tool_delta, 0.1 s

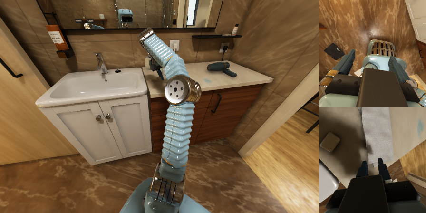R 34 264 626, 41 89 22, 91 -40 -6, 30. L -492 278 -21, 0 100 0, 52 0 85, 94. Camera 1171, 0 63 78, 100 0 0

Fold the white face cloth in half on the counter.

R498491515491494501496 L500500500500500500500
